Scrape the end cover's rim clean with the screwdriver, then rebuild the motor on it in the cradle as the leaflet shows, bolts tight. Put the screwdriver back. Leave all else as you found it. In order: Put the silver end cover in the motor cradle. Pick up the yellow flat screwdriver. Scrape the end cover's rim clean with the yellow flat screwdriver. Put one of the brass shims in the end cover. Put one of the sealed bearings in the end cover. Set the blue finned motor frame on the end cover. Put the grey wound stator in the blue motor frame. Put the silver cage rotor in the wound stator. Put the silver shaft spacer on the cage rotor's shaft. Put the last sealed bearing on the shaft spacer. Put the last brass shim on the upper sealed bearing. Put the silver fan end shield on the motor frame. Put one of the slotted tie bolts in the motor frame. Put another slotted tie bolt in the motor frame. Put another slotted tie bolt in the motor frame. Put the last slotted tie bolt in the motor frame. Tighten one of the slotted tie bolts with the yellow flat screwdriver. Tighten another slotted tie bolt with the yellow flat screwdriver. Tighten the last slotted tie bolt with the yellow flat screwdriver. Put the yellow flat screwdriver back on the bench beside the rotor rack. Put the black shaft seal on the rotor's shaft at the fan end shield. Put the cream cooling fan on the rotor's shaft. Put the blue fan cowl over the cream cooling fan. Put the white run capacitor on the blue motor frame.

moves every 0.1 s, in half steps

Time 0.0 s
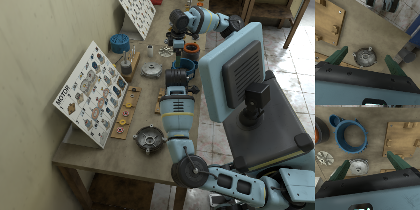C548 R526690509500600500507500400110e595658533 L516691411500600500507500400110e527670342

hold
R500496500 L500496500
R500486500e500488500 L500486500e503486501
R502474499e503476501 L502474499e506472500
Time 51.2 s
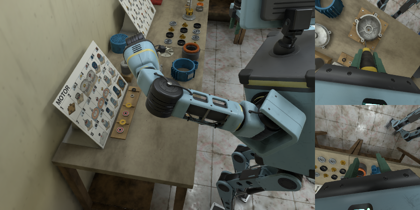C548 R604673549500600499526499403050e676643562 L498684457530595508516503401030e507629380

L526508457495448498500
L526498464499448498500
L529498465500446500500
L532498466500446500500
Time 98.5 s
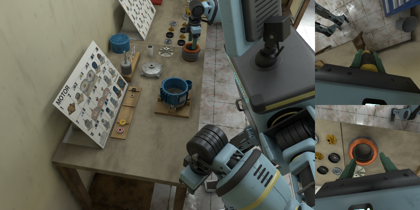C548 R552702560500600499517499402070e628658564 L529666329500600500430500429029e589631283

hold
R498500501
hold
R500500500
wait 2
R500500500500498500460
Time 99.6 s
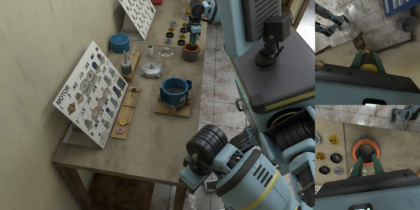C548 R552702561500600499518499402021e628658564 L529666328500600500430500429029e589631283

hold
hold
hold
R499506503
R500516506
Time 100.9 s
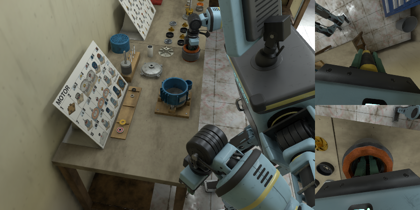C548 R552723563500600499518499402012e628658564 L529666328500600500430500429029e589631283

R500522500
hold
hold
hold
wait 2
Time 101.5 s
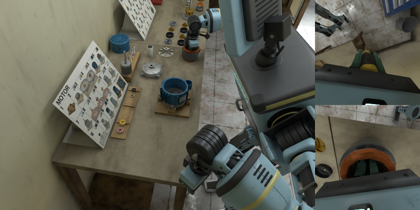C548 R552725563500600499518499402012e628658564 L529666328500600500430500429029e589631283

R500498500501500502526
hold
R500496500
hold
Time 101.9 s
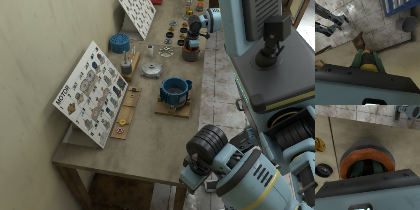C548 R552725563499600500518500402026e628658564 L529666329500600500430500429029e589631283

hold
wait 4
R500480500e504504499
R500462500e506504498
R496436495e502498499
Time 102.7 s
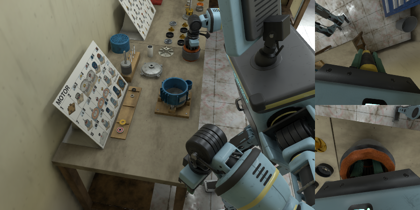C548 R552723563500600499518500402026e629659563 L529666329500600500430500429029e589631283

R496418484e498498501
R488408466e487494505
R480408450500500500500e468496511
R474412435e452496515
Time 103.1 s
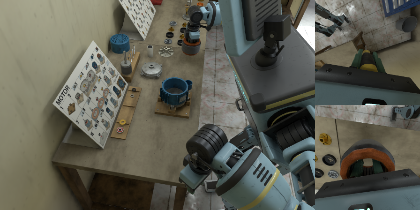C548 R550707557500600499518500402026e626658564 L529666329500600500430500429029e589631283

R471418423e442494517
R470424415
R469432411500500500500
R465442408
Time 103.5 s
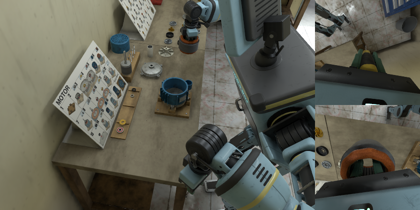C548 R543693539500600500518500402026e613656568 L529666329500600500430500429029e589631283

R465454406
R464462405
R463466403
R462472401
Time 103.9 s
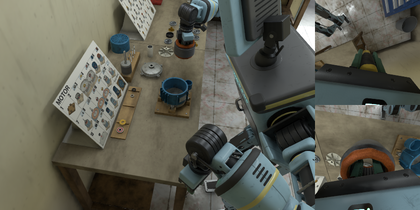C548 R536687519500600500517500402026e591652569 L529666329500600500430500429029e589631283

R462478401
R462482399e383476471
R464482398e384472458
R464482400e389474448
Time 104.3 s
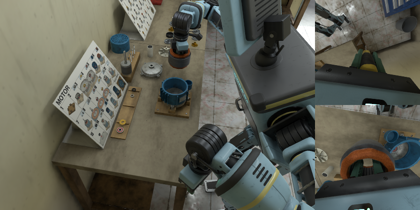C548 R528686498500600500518500402026e566647562 L529666329500600500430500429029e589631283

R466484399e394478441
R464484400e404474437
R462484405e412476430
R467486416
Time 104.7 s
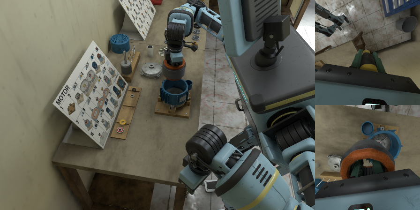C548 R520687477501600500518500402026e544643548 L529666329500600500430500429029e589631283

R472490429
R482500449
R489506468
R495500487
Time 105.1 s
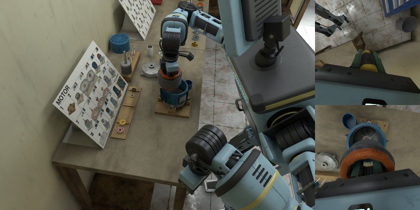C548 R516690465500600500518500402026e535644539 L529666328500600500430500429029e589631283

hold
hold
hold
R501484497
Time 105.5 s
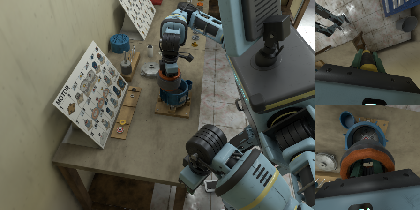C548 R515690465500600500518500402026e535644539 L529666329500600500430500429029e589631283

hold
hold
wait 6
R525486503501500497500
R543486506500500496500
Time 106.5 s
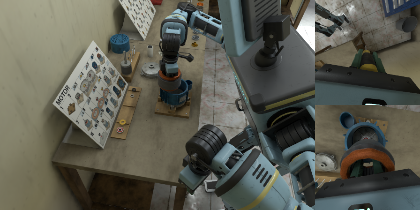C548 R517690465501600500518500402026e535644539 L529666329500600500430500429029e589631283

R543494506500500496500
R527502504
R513508501
R504508499
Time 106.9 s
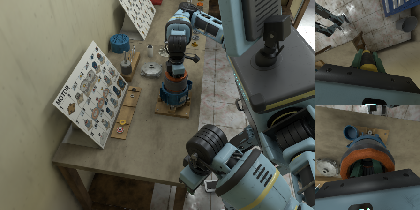C548 R523693466503600500518499402026e537646541 L529666329500600500430500429029e589631283

R504498499
hold
R502484499
hold
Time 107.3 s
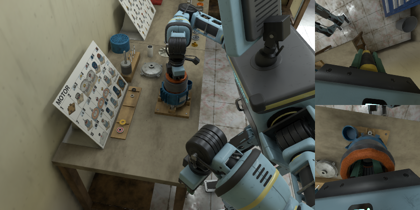C548 R523695466503600500518499402026e537647541 L529666329500600500430500429029e589631283

hold
hold
R502504499
R502526499
R502544499e499512498
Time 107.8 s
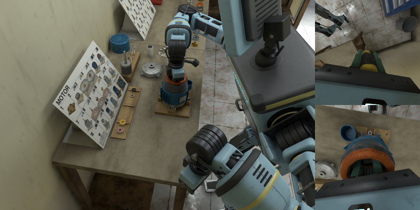C548 R523699466503600500518499402026e537649541 L529666329500600500430500429029e589631283

R501550497e498518501
R501540497e499518496
R504526499
R502510499
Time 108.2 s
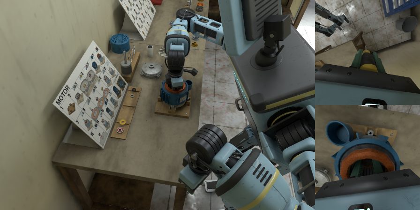C548 R523711466502600500518499402026e537653541 L529666329500600500430500429029e589630283

R503508501
hold
R504510500
hold
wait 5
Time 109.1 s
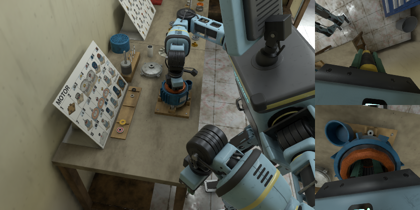C548 R523711466502600500518499402026e537654541 L529666329500600500430500429029e589631283

R504510500501500497490
R504510500501500497490
R503506501502500499492
hold
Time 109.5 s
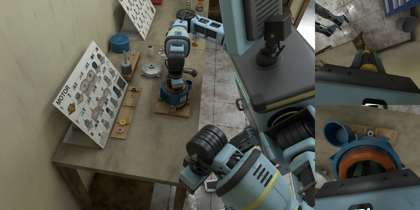C548 R523712466503600500518500402012e536654541 L529666328500600500430500429029e589631283

R500500500500500500500
R500482500
R503454501
R503422501
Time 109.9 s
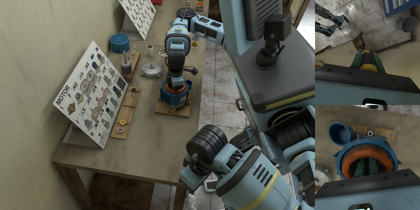C548 R524707466503600500518500402012e537652541 L529666328500600500430500429029e589631283

R500400500
R482396514
R460406533500500500500e518454512
R435432552e521474520
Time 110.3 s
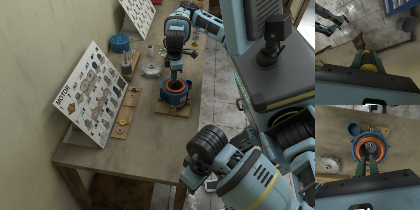C548 R519686469503600500518500402012e539642542 L529666328500600500430500429029e589630283

R413464567e518496519
R405486575501500502500e515506516
R401486574
R403492575
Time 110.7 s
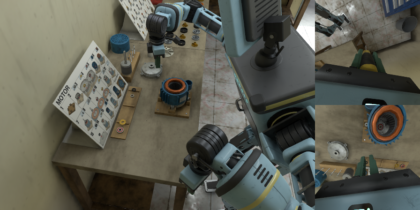C548 R499680484502600500518499402012e542642545 L529666329500600500430500429029e589631283

R402492574501500502500
R401494576
R401494576501500504500
R405494575e476490473
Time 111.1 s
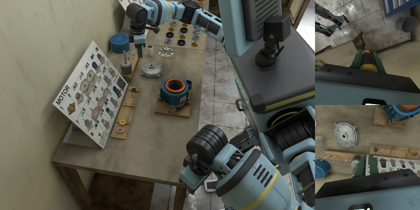C548 R478677501501600499518499402012e539643542 L529666329500600500430500429029e589631283

R412492570e471484464
R426492558501500504500
R444496542
R465498525
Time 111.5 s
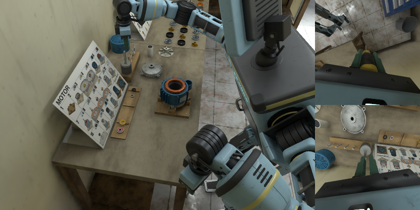C548 R462676513501600499518499402012e533640535 L529666328500600500430500429029e589631283

hold
hold
hold
hold
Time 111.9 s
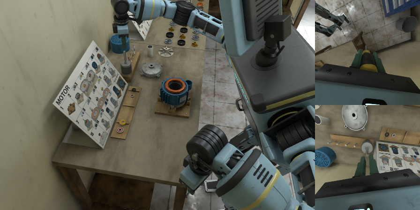C548 R460675514500600500518500402012e532640534 L529666328500600500430500429029e589631283

R496516501500500500524
R493534503
R494550502
R496560501
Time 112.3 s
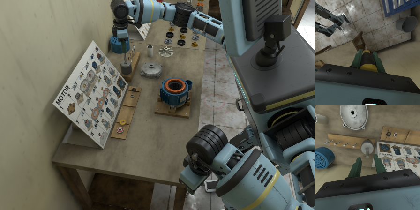C548 R459682515500600500518500402036e532643534 L529666328500600500430500429029e589631283

R498564501
R500560500
R502546499
R502532499
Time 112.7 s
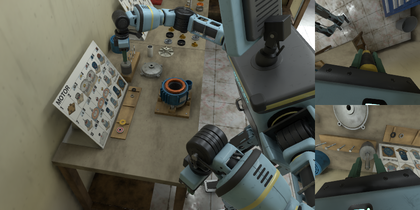C548 R459695515500600500518500402036e532649536 L529666328500600500430500429029e589631283

R500516500e501500502
hold
hold
hold
hold
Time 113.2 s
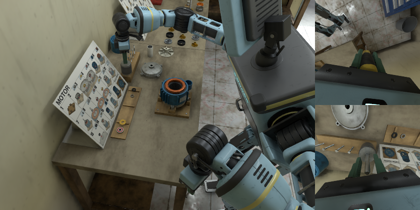C548 R459697515500600500518500402036e533649536 L529666328500600500430500429029e589631283

R500500500500500500464
hold
hold
hold
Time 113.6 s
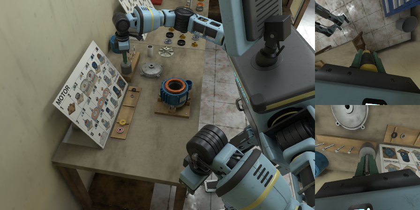C548 R459697515500600500518500402011e533649536 L529666328500600500430500429029e589631283

hold
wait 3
R501474502
R500444500
R503404497
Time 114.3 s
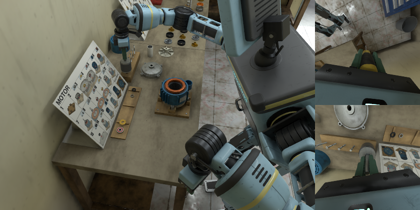C548 R459691515501600499518499402011e532647536 L529666329500600500430500429029e589631283

R514376488
R533376470e508448499
R550392452e517456510
R565412442e524456516 Le498504501
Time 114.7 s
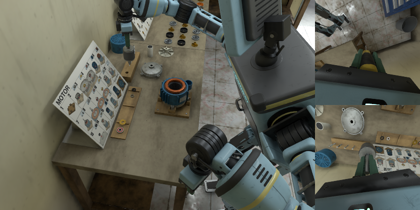C548 R467667508500600500518500402011e534638536 L529666329500600500430500429029e589631283

R577428435e530442516
R586442429e536448520
R590458423e530462516
R589472421499500498500e521472509
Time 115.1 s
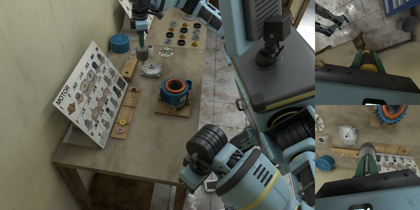C548 R486657492500600500518500402011e540628540 L529666329500600500430500429029e589631283

R590482419e514476503
R592488418e508482499
R592492418e501484493
R587496422e497482488
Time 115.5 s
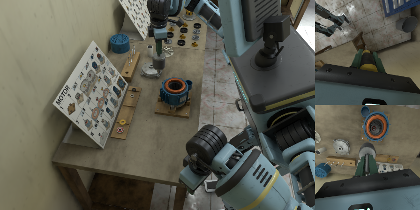C548 R506657475500600500518500402011e542624539 L529666329500600500430500429029e589631283

R581498427e494476481
R560508446e491488484
R538516465e492498490
R517510484e497500497
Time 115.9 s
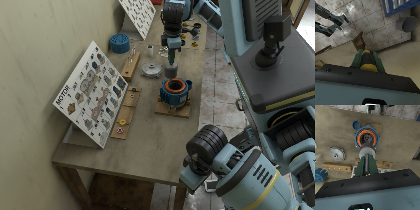C548 R517660465501600500518499402011e541622536 L529666328500600500430500429029e589631283

Re500498500
R501492497
hold
hold
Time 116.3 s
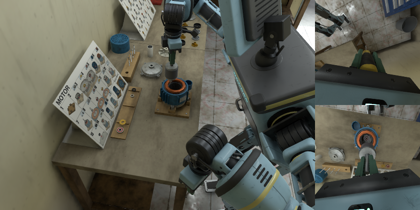C548 R517660465501600500518499402011e540622536 L529666328500600500430500429029e589631283

hold
hold
R523498504
R543508504499500498500
R534534504e509512516
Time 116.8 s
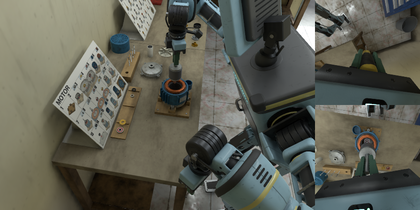C548 R522663465501600499518499402011e542622538 L529666329500600500430500429029e589631283

R513558501e500520511
R500556500e494524507
R498538501e495518504
R502524499e497512503
